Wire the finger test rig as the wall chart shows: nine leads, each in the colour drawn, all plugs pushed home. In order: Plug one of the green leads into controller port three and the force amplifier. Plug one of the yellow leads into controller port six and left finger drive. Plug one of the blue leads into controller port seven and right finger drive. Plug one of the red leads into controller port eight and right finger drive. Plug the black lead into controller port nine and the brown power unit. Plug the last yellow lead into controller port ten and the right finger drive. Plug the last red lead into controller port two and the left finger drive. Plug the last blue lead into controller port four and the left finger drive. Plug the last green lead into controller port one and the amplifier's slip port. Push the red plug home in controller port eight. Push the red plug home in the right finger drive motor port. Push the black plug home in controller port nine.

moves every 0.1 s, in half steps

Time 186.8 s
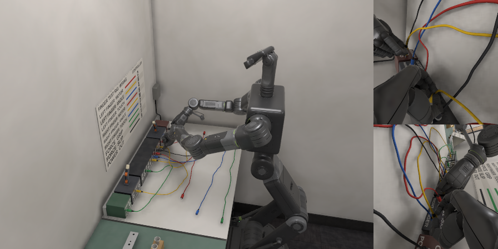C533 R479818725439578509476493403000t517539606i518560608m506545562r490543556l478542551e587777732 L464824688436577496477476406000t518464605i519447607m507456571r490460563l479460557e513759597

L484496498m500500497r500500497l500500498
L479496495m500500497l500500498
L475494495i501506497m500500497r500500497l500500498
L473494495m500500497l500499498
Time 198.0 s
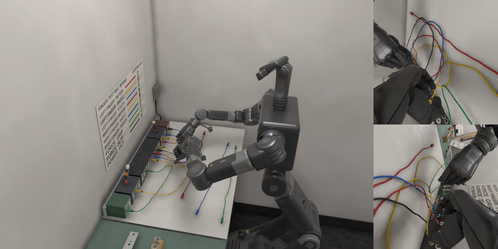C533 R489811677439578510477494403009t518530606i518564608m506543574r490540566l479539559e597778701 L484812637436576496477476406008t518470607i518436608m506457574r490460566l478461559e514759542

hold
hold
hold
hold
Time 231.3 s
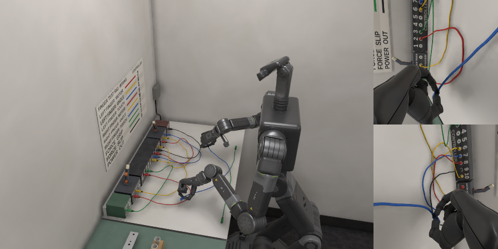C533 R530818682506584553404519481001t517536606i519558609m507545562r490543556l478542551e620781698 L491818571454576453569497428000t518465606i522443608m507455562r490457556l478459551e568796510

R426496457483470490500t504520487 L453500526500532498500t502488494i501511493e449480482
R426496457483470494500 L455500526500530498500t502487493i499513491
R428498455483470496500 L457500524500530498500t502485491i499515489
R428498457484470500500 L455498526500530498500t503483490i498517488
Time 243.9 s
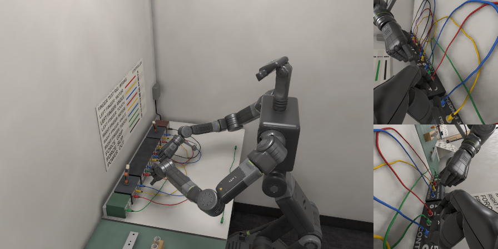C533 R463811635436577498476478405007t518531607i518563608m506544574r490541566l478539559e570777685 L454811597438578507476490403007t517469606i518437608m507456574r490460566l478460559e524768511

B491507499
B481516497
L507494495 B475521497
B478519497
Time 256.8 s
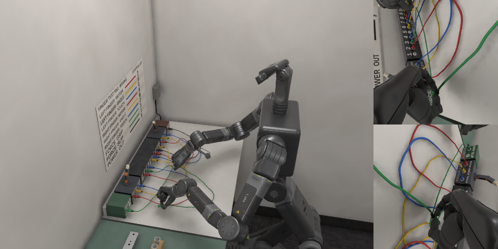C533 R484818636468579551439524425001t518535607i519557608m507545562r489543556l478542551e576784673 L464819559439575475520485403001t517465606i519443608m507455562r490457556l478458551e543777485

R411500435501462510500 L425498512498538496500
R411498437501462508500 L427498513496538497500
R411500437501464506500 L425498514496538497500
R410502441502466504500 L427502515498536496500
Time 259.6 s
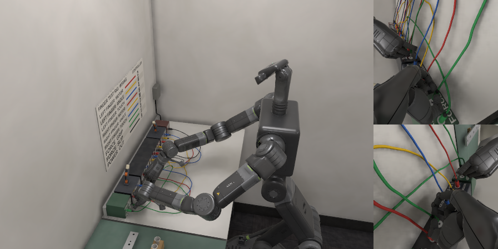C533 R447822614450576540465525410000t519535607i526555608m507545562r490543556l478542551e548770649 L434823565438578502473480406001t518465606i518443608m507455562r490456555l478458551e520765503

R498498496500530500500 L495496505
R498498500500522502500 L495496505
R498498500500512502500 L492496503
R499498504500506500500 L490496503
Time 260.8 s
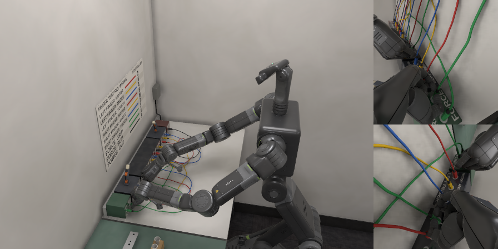C533 R444822615454574549449523417001t519535607i522556609m507545562r490543556l478542551e545768645 L431823566438578502473480406001t519465606i519443608m507455562r490457556l478458551e518764507

R494498503501498504500t501519489i500483488
Rt502518489i503484489
Rt502516491i503487492
Rt502518488i503485490
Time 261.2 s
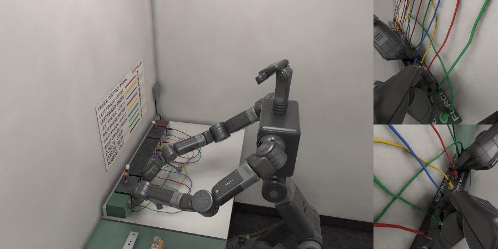C533 R443822615452573549450523417001t518534608i519556609m507545562r490543556l478542551e545768645 L431823566438578502473480406001t519465606i519443608m507455562r490457556l478458551e518764507

hold
L502498502
hold
hold
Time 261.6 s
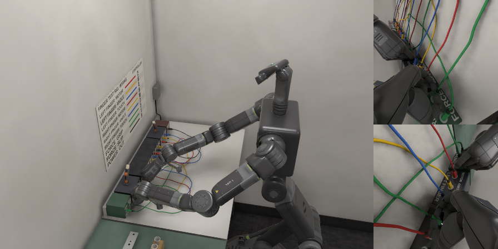C533 R443822615452573549450523417001t519534608i519556608m507545562r490543556l478542551e545768645 L431823566438578502473480406001t519465606i519443608m507455562r490457556l478458551e518765507

hold
hold
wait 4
Rt501513493i502490495 Lt499486492i502513492
Rt500503499i500497499 L500496502t500497498i501504498
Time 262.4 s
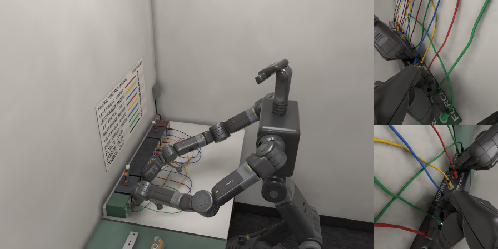C533 R443822615452573549450523417001t519534608i520556609m507545562r490543556l478542551e545768645 L431823566438578502473480406001t519465606i520443608m507455562r490457556l478458551e518765507

R500498502t500499500i500501500 L498496502t500501500i500499500
Rt500498500 Lt500502500i499498500
Rt500497500i499503500 Lt500502500i499497500
Rt500497500i499503500 Lt500503501i499497500
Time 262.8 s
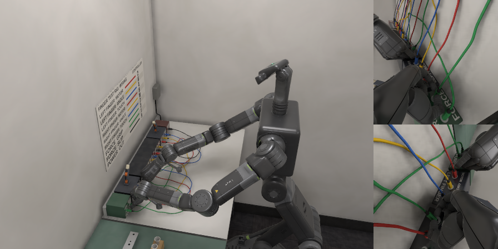C533 R443822615452573549450523417004t519532608i519558609m507545562r490543556l478542551e545768645 L431823566438578502473480406004t519467606i519441608m507455562r490457556l478458551e518764507

Rt500496500i499504500 Lt500503500
Rt500498500 Lt499501500i499498500m500501505r500502504l500502504
Ri500502500 Lm500502507l500501503
Lt499499500m499501508r500502507l501502506
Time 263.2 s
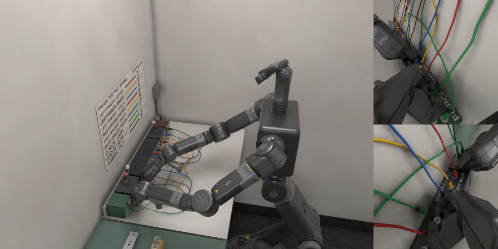C533 R443822615452573549450523417008t519530608i518561609m507545562r490543556l478542551e545768645 L431823566438578502473480406006t519469606i518438608m507456568r490459559l478459554e518764507

Ri500501500 Lt499499500m499500506l500500503
Lt499500500m500500505r500500504l500500503
Lm500500502r500500502l500500502
R502498502500498500500 L506500499m500500502r500500502
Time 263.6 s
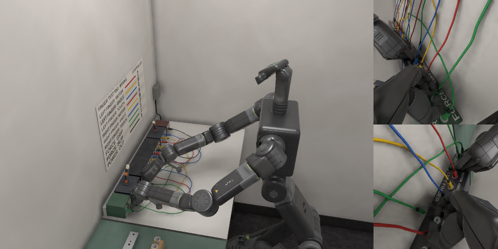C533 R443822615452573549450522417009t519530608i518561609m507545562r490543556l478542551e545768645 L431823566438578502473480406006t518468606i518438608m506457573r490460564l478460558e518764507

R504498501500492498500 L510502499500498500500r500500502
R510502499499480494500 L516504498500496502500l500500501
R518504496499470492500 L520504497500494502500r500500501
R522504495499466492500i500501499 L518502498500494502500
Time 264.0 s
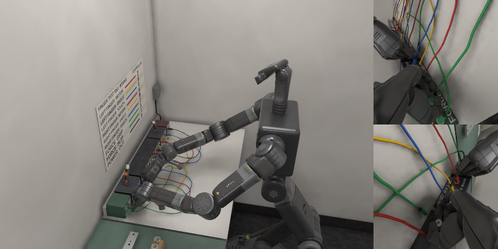C533 R444823614447574541464524410009t519530608i518561609m507545562r490543556l478542551e546768648 L433824565437578500476480405006t518468606i518438608m506457574r490460566l478460559e520766504

R520502497499468494500m500500501r500499501l500500501 L512498498l501501501
R512500498499478496500t500501500m500499505r500500503l500499501 L506498501
R506500499499488496500t499501499m500499506r500498505l501498505
Rt499502499m500500506r500499503l500499503
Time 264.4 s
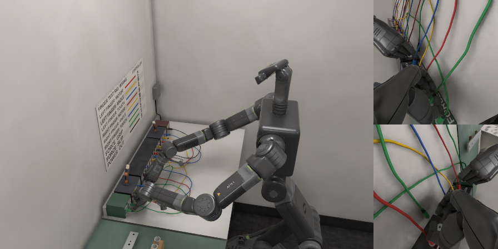C533 R446824613445576534477525406008t518530607i518562608m507544568r490542560l478540554e546767651 L434824565437578499477480405006t518468606i518438608m506457574r490460566l479461560e521766503

Rm500500506r500497504l501498505
R504498501m500500505r500498504l501499504
Rm500499504l501499504
Rr500500502 Lt500499500i500501500
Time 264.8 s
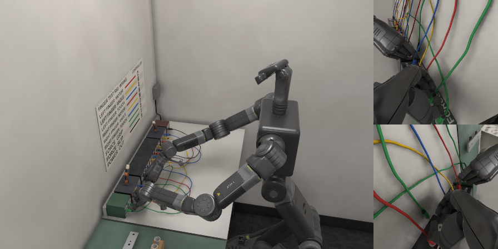C533 R446824613445576534477525406006t518532607i518562608m507544573r490540564l479539559e546767651 L434824565437578499477480405006t518468606i518438608m506457574r490460566l479461560e521766503

Rr500500502 Lt500495500i501505500
Rl500500501 L504494499
Li501505500
Li501505500
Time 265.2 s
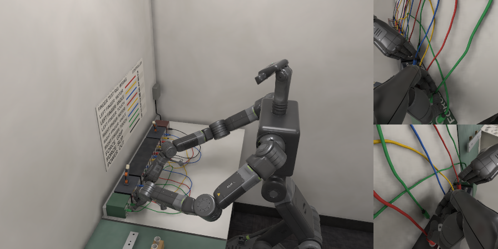C533 R446824613445576534477525406006t518532607i518562608m507543574r490540566l479539560e546767651 L434824565437578499477480405000t518464606i519443608m506456574r490460566l479461560e521766503

Lt500499500i500505500
Lt500498500i500505500
L500496502t500499499i500503498l500500499
L498496502t500495497i501506496m500500497r500500497l500500498
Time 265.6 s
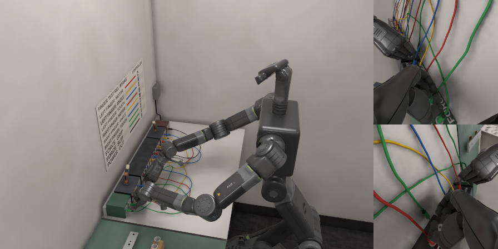C533 R446824613445576534477525406006t518532607i518562608m507543574r490540566l479539560e546767651 L434824565437578499477480405000t518464607i519446608m506456574r490460566l479461559e521766503

L493494505t501492495i502509494l501500497
L489492505i502509495m500500497r500500497
L485490506m500500497r500500497l501499497
L481490507m500500497r500500497
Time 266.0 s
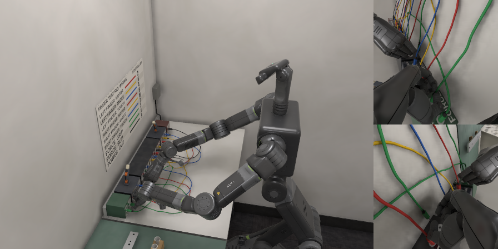C533 R447824613445576534477525406006t518532607i518562608m507543574r490540566l479539560e546767651 L433823565437578499476480405000t520463605i521447607m506456570r490460562l479461556e520766504

L481492507m500500497r500500497l500500498
L481490507m500500497r500500497l500500498
hold
L489490505m500500497r500499497l500499498
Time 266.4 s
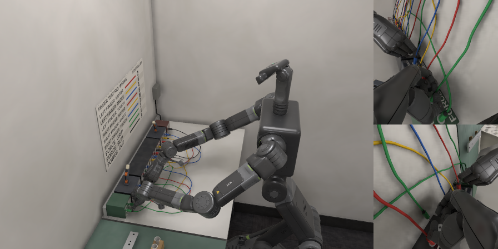C533 R446824613445576534477525406006t518532607i518562608m507543574r490540566l479539560e546767650 L432824566438578499476480405000t520463605i522447607m506456566r490460559l479460553e519765506

hold
hold
R506498501t500499500 L493492505m500499498l500499499
R510494501 L496494502t498496499i499505498m500500501r500500501l500500501
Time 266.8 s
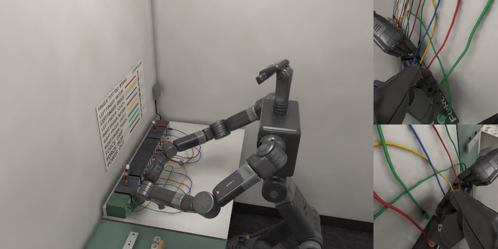C533 R447824613445576534477525406006t518532607i518562608m507543574r490540566l479539560e546767651 L432824566437578499476480405000t520463605i522447607m506456564r490459557l479459552e519765506

R516484500 L504496501t498501500i498498499m500500506r500500504l501502503
R518472498 L510496499t498505502i498492500m500499508r500501507l501502506
R522458495 L514488498t498506503i498490501m500500506l500501504
R526452497 L518476496t498506502i497491501m500500505r499500504l500501503
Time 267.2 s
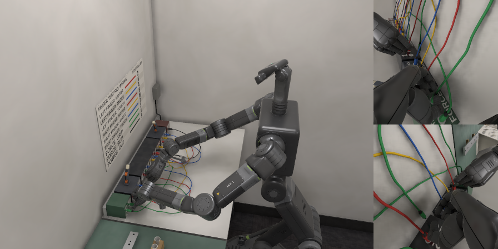C533 R450818612445576534477525406007t518531607i518562608m507543574r490540566l479539560e548768655 L433822565437577499477480405005t518468607i519439608m506456572r491460564l479461557e520766504

R522460497 L524460495t499502500i498497500m500501503l500500502
R514476498 L528450494t500500499r500500502
R506488499 L522458497i500501500
L514472498l500500501
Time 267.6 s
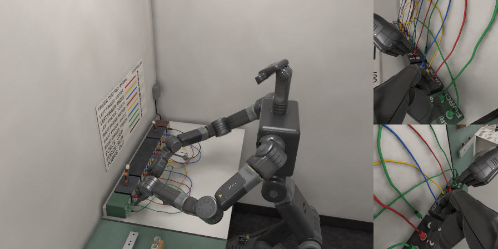C533 R452814612445576534477525406007t518531607i518562608m507543574r490540566l479539560e548768658 L438815564437577499477480405007t517469606i518437608m506457574r490460566l479461559e521764497

hold
hold
hold
hold
R508494501 L508492497
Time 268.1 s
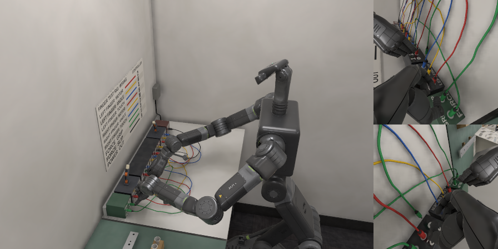C533 R452814612445576534477525406007t518531607i518562608m507543574r490540566l479539560e548768658 L438814564437578499477480405007t517469606i518437608m506457574r490460566l479461560e522764496

R516488500 L517486494
R534476502 L536474485
R552462499 L552464477
R566454500 L565454470
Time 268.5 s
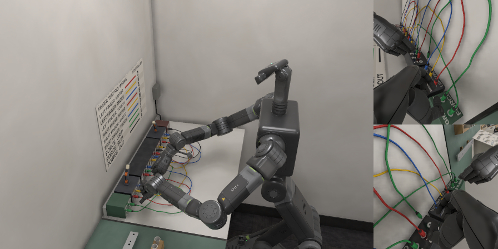C533 R460809612445576534477525406007t518531607i518562608m507543574r490540566l479539560e551769662 L446809561437577499477480405007t517469606i518437608m506457574r490460566l479461560e525762489

R568450499 L569452469
R567452502 L567452469
R559456503500500500500 L559458474
R543470503 L544470480
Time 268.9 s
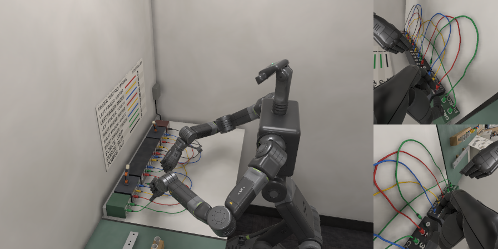C533 R472800612444576533477525406007t518531607i518562608m507543574r490540566l479539560e556770670 L458800555437577499477480405007t517469606i518437608m506457574r490460566l479461560e531758477

R526482501 L525482491
L512492496
hold
R502498502
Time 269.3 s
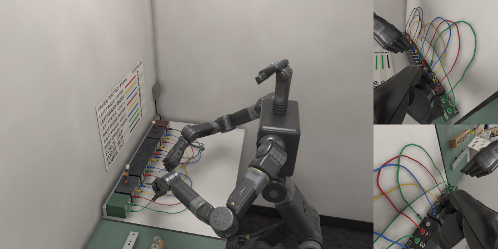C533 R474799611445576534477525406007t518531607i518562608m507543574r490540566l479539560e557771671 L460799554437577499477480405007t517469606i518437608m506457574r490460566l479461560e533757474

hold
L502496502
hold
R500500502
R496506502496500499500
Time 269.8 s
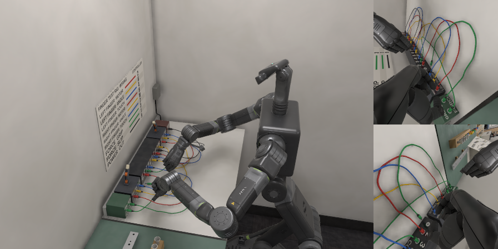C533 R474799611445576534477525406007t518531607i518562608m507543574r490540566l479539560e557771671 L460799554437578499477480405007t517469606i518437608m506457574r490460566l479461560e533757474

R490518501491498495500
R478546501483498490500
R464574501476498487500
R456590502472498483500
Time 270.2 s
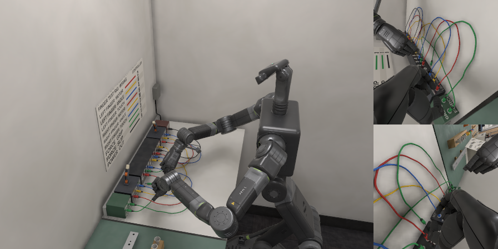C533 R470808611449583525479516404007t518531607i518562608m507543574r490540566l479539560e557772669 L460799554437578499477480405007t517469606i518437608m506457574r490460566l479461560e533757474

R452592502470498484500
R462578501474498487500
R476560501481498492500
R488540500
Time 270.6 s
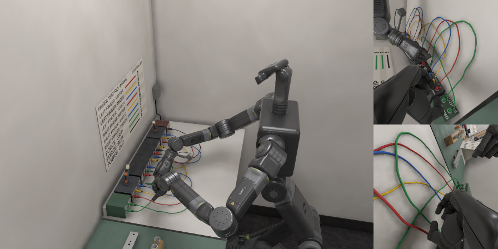C533 R462824610458590510481502402007t518531607i518562608m507543574r490540566l479539560e554773661 L460799554437578499477480405007t517469606i518437608m506457574r490460566l479461560e533757474

R498532502
R502526500500500500500
R502524502
R502518500
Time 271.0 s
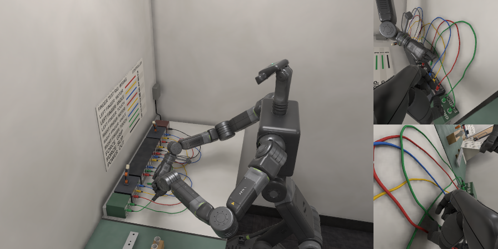C533 R461830610458591508481501402007t518531607i518562608m507543574r490540566l479539560e554774658 L460799554437577499477480405007t517469606i518437608m506457574r490460566l479461560e533757474

R502510502
hold
hold
hold
Rt500505500i500495501
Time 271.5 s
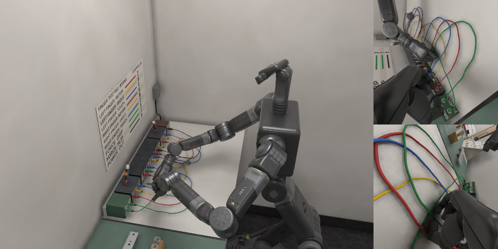C533 R461832610458591508481501402007t517531607i518562607m507543574r490540566l479539560e554775658 L460799554437578499477480405007t517469606i518437608m506457574r490460566l479461560e533757474

hold
Ri500495500
Ri501494500
Rt501501500i501495500
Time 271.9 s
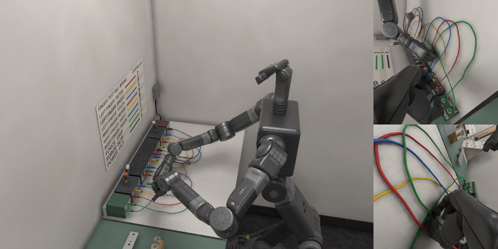C533 R461832610458591509481501402000t517536607i518556608m507543574r490540566l479539560e554775658 L460799554437578499477480405007t517469606i518437608m506457574r490460566l479461560e533757474

Rt501502500i501495500
Rt500503499i500495499
Rt500503500i500495499
Rt500505500
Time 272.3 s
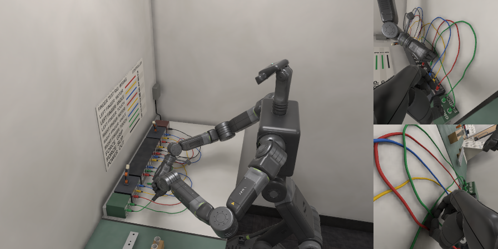C533 R461832610458591508481501402000t517537607i519552608m507543574r490540566l479539560e554775658 L460799554437578499477480405007t517469606i518437608m506457574r490460566l479461560e533757474

Rt500502499i501496498
Rt501504497l500500499
Rt501508495i502492495m500500497r500500497l501500497
Rt501511494i502490494
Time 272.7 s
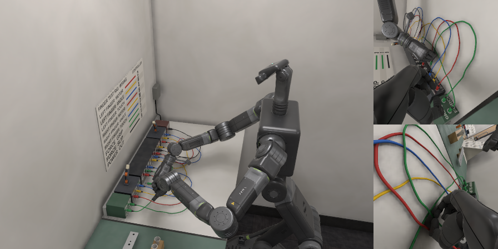C533 R461832610458591508481501402000t517537607i519551608m507543573r490540565l479539559e554775658 L460799554437578499477480405007t517469606i518437608m506457574r490460566l479461560e533757474

Ri502490494m500500497r500500497
Rm500500497r500500497l501500497
Rm500500497
Rm500500497r500500497
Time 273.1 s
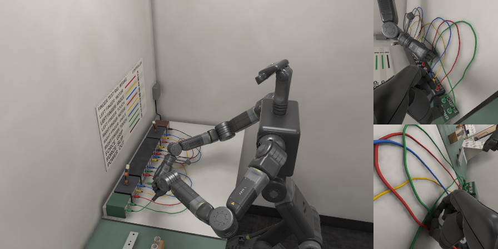C533 R461832610458591508481501402000t517537607i519551608m507543569r490539561l479539555e554775658 L460799554437578499477480405007t517469606i518437608m506457574r490460566l479461560e533757474

Rm500500497r500501497l500500498
Rm500500497l500500498
Rm500500497r500501498l500501498
Rm500500497r500501498
Rm500501498l500501499
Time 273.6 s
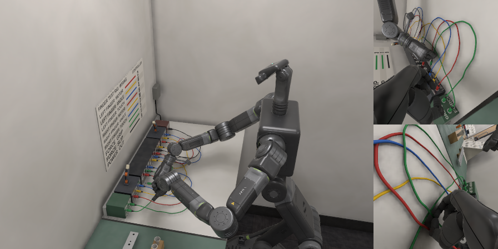C533 R461832610458591508481501402000t517537607i519551608m507544564r490541557l479540552e554775658 L460799554437578499477480405007t517469606i518437608m506457574r490460566l479461560e533757474

Rr500501499l500501499
R502496502m500501499r499501499
R502492502l500501499
R502484500r500501499l500501499
R502478500t501508496i502493496r500502499
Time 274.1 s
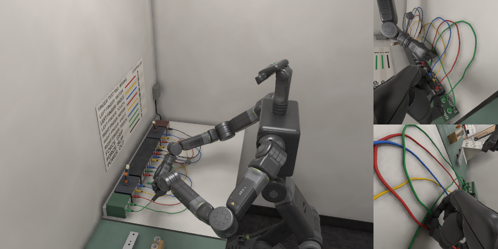C533 R461831610458591509481501402000t517537607i519551608m507545563r490542556l478541551e554775658 L460799554437578499477480405007t517469606i518437608m506457574r490460566l479461560e533757474

R502476500t501506497i501495497
R502480502
R502486502l500500501
R502492502r500500501
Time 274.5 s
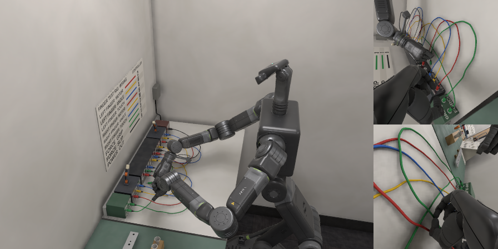C533 R461827610458590509481501402000t517537607i519551608m507545563r490543556l478542551e554774660 L460799554437578499477480405007t517469606i518437608m506457574r490460566l479461560e533757474

Rm499500501
hold
hold
R508498499
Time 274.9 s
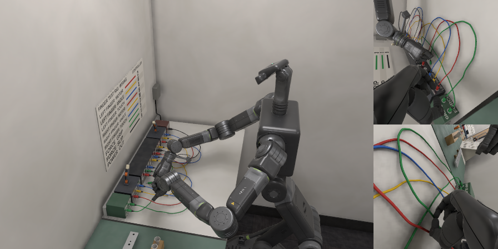C533 R461827610458591508481501402000t517537607i519551608m506545564r490543557l478542552e554774660 L460799554437578499477480405007t517469606i518437608m506457574r490460566l479461560e533757474

R516498498
R532498496
R545496492
R555498491
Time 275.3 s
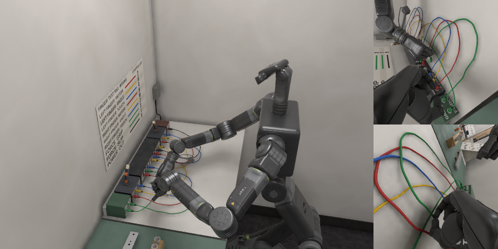C533 R467827609458590509481501402000t517537607i519551608m506545564r490543557l478542552e558776663 L460799554437578499477480405007t517469606i518437608m506457574r490460566l479461560e533757474

R555498491
R542498495
R524498495
R510498499
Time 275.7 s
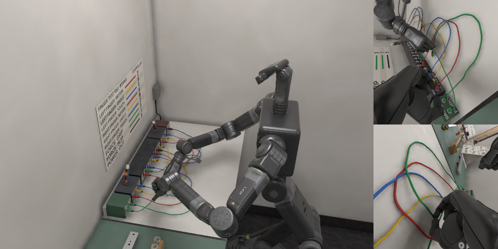C533 R475827608458590509481501402000t517537607i519551608m506545564r490543557l478542552e563779666 L460799554437578499477480405007t517469606i518437608m506457574r490460566l479461560e533757474

R504498499
hold
hold
Rt501504497i501496497m500500501r500499501l501499501
